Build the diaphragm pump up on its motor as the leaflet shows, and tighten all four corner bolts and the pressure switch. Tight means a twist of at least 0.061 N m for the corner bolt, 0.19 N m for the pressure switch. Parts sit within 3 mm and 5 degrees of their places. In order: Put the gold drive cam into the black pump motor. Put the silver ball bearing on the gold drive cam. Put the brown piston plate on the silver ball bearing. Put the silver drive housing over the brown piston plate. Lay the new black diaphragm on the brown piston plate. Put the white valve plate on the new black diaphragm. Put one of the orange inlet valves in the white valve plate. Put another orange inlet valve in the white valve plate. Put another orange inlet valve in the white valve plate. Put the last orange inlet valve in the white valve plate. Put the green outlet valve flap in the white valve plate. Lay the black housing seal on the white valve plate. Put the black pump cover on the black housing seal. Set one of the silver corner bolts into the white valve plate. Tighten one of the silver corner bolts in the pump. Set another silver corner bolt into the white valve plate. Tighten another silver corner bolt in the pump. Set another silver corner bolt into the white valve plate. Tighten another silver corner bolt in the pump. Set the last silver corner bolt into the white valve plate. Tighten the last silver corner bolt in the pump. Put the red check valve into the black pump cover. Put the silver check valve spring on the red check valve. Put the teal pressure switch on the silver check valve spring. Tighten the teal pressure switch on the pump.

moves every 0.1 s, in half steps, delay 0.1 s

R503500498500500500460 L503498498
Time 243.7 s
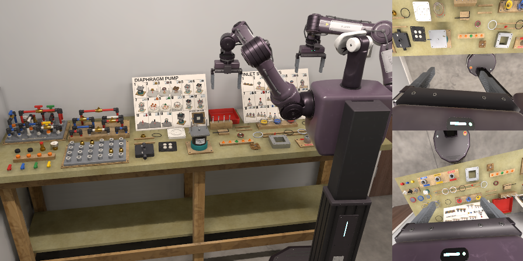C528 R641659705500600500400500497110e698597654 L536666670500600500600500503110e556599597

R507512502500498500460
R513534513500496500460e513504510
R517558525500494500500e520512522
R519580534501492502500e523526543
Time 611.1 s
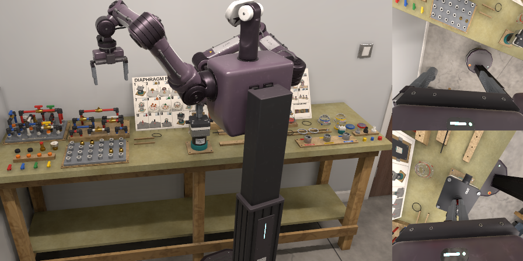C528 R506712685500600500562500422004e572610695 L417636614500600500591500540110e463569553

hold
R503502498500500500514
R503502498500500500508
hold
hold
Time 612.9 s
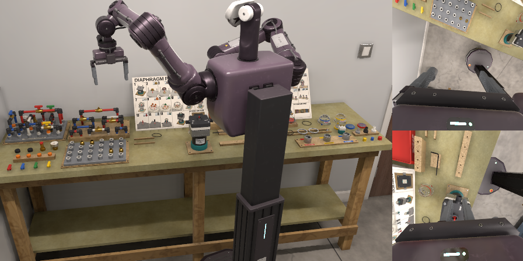C528 R529706691500600500539500408021e599607700 L417636614500600500591500540110e463569553

R604516525500534500500e596512496
R605514524500534500500
R607514523500534500500
R607516523499534498500
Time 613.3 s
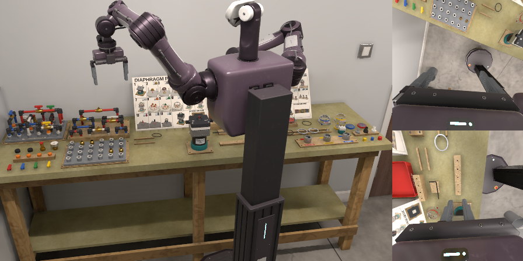C528 R552710697499600500514500401021e623610697 L417636614500600500591500540110e463569553

R607518523499534498500e595520466
R605520524500534500500e593524457
R604520525500534500500e588528451
R603520524500534500500e584540444
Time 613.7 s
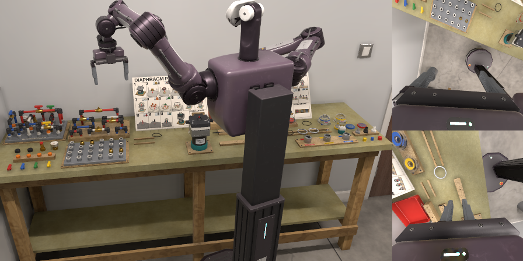C528 R575714702499600500487499401021e644616687 L417636614500600500591500540110e462569554

R603520524502534499500e580548440
R605520524500534497500
R605518524499534498500
R605518524500534500500
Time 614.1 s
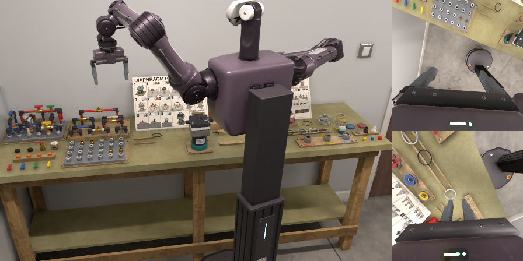C528 R598719707500600500462499408021e660626672 L417636614500600500591500540110e462569553

R607518526502534499500
R607518526502534499500
R603520524502534499500
R601522522500534500500
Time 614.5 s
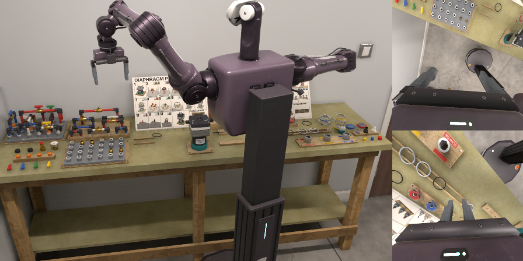C528 R622723713499600500439499421021e668632659 L417636614500600500591500540110e462569553

R601520522500534500500
R601516522500534497500
R603518524500534497500
R601518525502532499500
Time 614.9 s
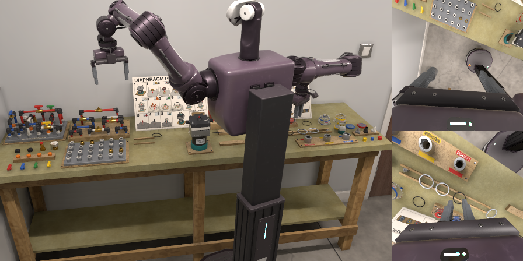C528 R645728718500600499420499440021e670633654 L417636614500600500591500540110e462569554

R603518524502534499500
R604518525502534499500
R604518525500534500500
R601516525500534500500
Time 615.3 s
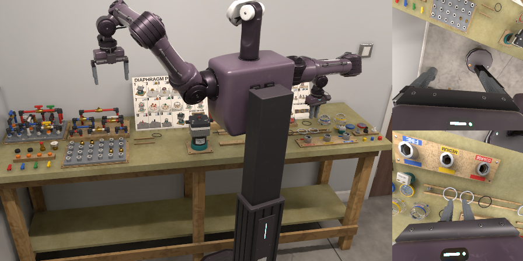C528 R668732724500600500407499462021e668632658 L417636614500600500591500540110e462569554

R597516523502532499500
R578518518502526499500e475506545
R546520510500516497500e479512535
R518516504
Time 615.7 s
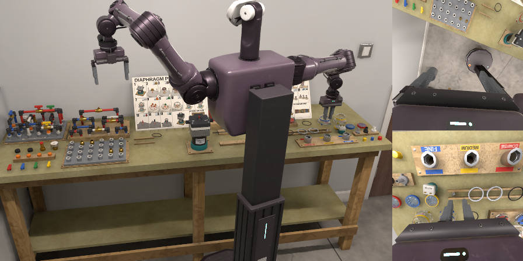C528 R687737729499600499401499483021e663633667 L417636614500600500591500540110e462569554

R503506500502502499500
hold
hold
hold
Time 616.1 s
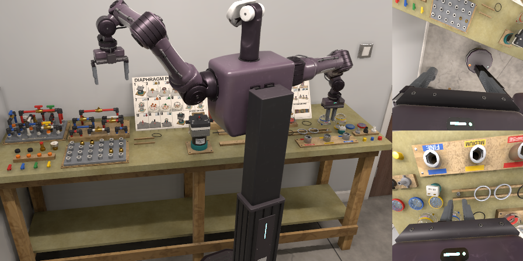C528 R688739729500600500401500485021e663633668 L417636614500600500591500540110e463569554

hold
hold
R498498497
hold
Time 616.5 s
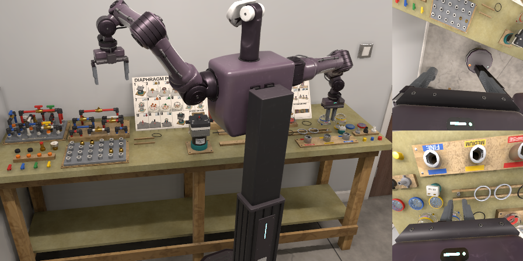C528 R688739729500600500401500485021e663633668 L417636614500600500591500540110e462569554

hold
R499498496
hold
R499500498
R497512500
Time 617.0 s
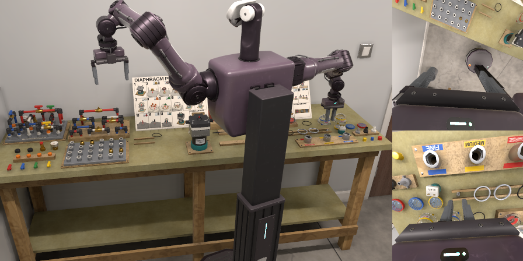C528 R688739729500600500401500485021e663633668 L417636614500600500591500540110e462569554

R496526501
R496536501
R497540500
R498534497
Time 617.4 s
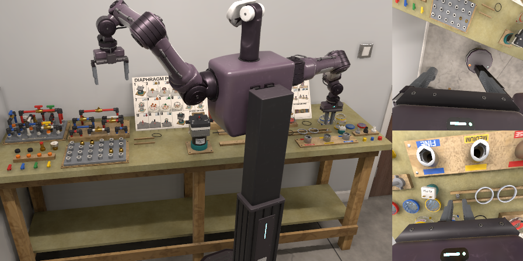C528 R687747730500600500401500485021e660635672 L417636614500600500591500540110e462569554

R498522497
R500508497
R498500497
hold
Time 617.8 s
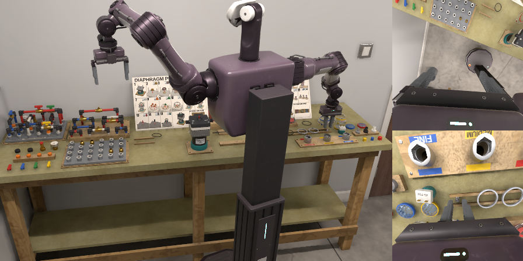C528 R687750729500600500401500485021e659637673 L417636614500600500591500540110e463569554

hold
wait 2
R500500497
R502502499
R502504499
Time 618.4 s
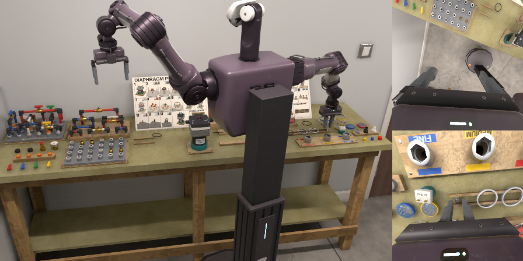C528 R687751730500600500401500485021e659637673 L417636614500600500591500540110e463569554

R500506497
R499508496
R499508498
R499506498
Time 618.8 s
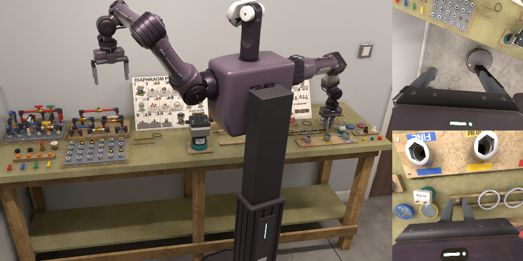C528 R687753730500600500401500485021e658638674 L417636614500600500591500540110e463569554

R499506496
hold
hold
hold
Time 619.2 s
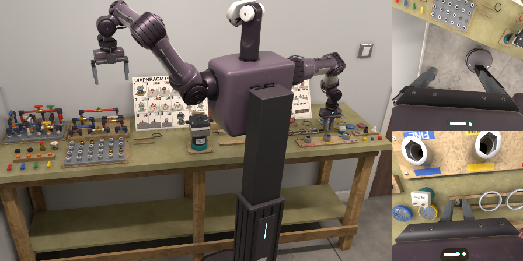C528 R687754729500600500401500485021e658639675 L417636614500600500591500540110e463569554

hold
R500498497500500500479
hold
hold
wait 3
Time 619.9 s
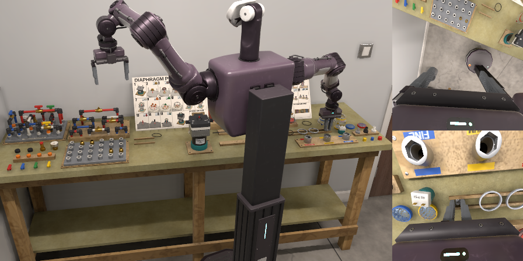C528 R688754730500600500401500485010e658639675 L417636614500600500591500540110e463569554

R499494498
R498472497
R496446498
R489422496500498500500
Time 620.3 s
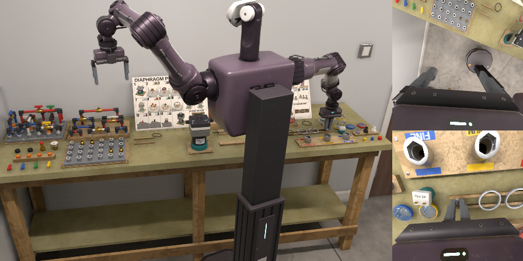C528 R688750730500600500401500485009e660636672 L417636614500600500591500540110e463569554

R478412492500494500500
R455420482498484501500
R430434476498476501500
R408454473500470500500
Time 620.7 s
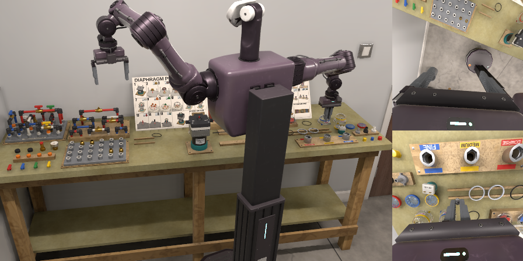C528 R680733728500600500403500476009e667632660 L417636614500600500591500540110e463569554

R395472470500466500500
R395478470498466501500
R397476472498466501500
R397478472500466500500
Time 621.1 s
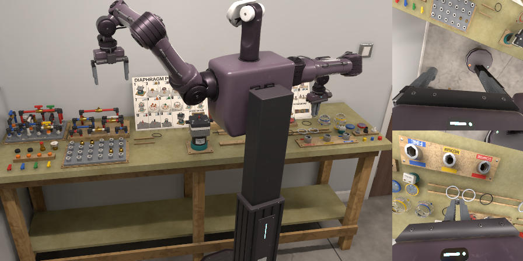C528 R658727722500600500412500453009e670632654 L417636614500600500591500540110e462569554

R398482471500466500500
R397482472498466501500
R395482473498466501500
R393480474500466500500
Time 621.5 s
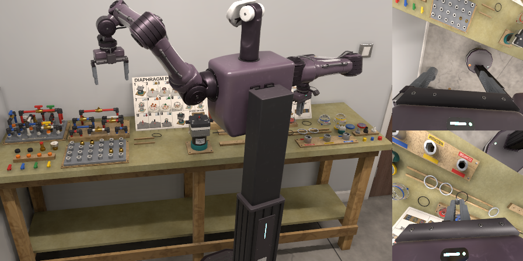C528 R635722717500600500427500431009e669631657 L417636614500600500591500540110e463569554

R394480472500466500500
R397478469500466503500
R399480465498466501500
R397482469500466500500e461488561 Le500498503
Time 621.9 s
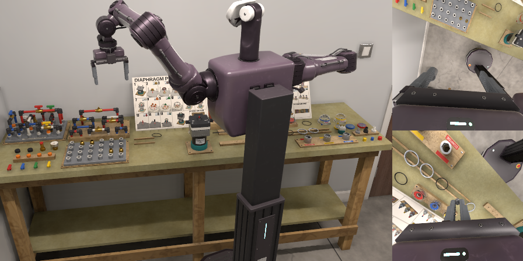C528 R612718711500600500448500415009e664631666 L417636614500600500591500540110e463569554

R395484473500466500500
R396480475500466500500
R398482471498466501500
R401480471500466503500e428468564
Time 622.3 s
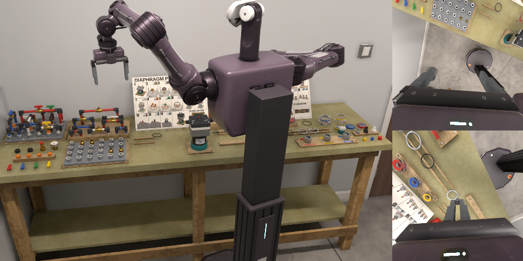C528 R588714705501600500472500404009e652628682 L417636614500600500591500540110e463569554

R401478471500466503500e419448562
R399476472500466500500e405444560
R400478470500466500500e397452550
R398480471500466500500e394448540
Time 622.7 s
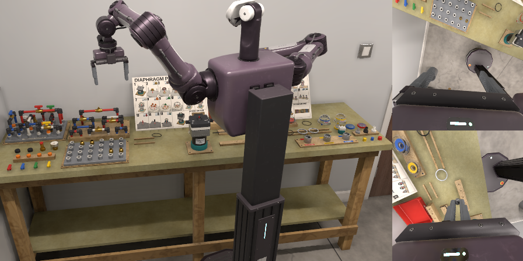C528 R566710699500600500498500400009e632616695 L417636614500600500591500540110e463569554

R401480474500466500500e394456530
R401478474501466502500e398474522
R401478471500466503500e399482514
R401478471498466501500
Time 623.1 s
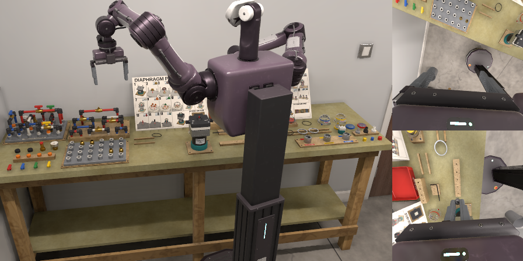C528 R543705694500600500524500403009e609609700 L417636614500600500591500540110e463569554

R399478475500466500500
R399482475500466500500
R399484472501468502500e400490482
R407490472500470503500e409492478
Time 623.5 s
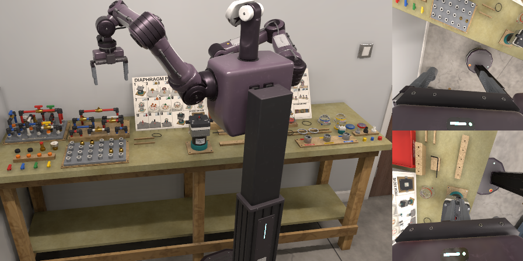C528 R520701688501600500549499413009e585606698 L417636614500600500591500540110e463569553

R423498477500474503500e423496477
R454516487501484502500e449510487
R485528497501492502500
R500520500
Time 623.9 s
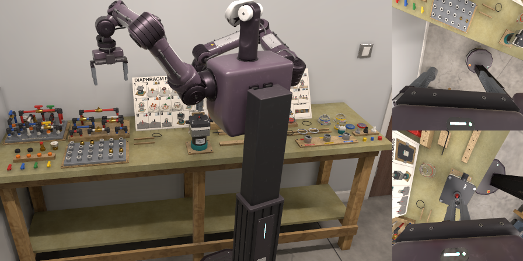C528 R505703684500600500562500422009e574608695 L416636614500600500591500540110e463569553

hold
hold
hold
hold
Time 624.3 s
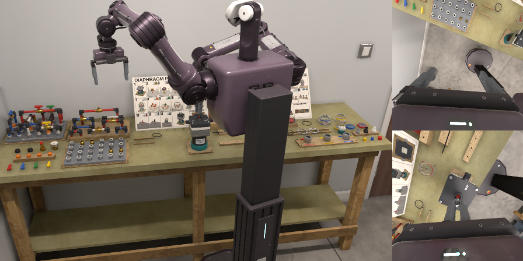C528 R505705685500600500563500422009e574608695 L417636614500600500591500540110e463569553

hold
R506498501
hold
R506500501
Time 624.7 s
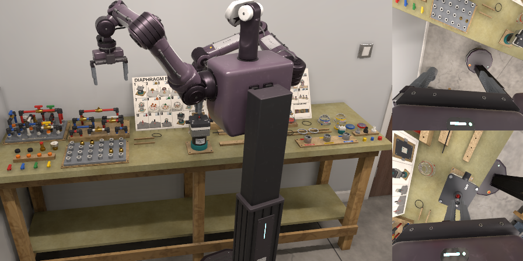C528 R505705685500600500563500422009e574608695 L417636614500600500591500540110e463569553

R504500499
hold
hold
R503500498
R505504496
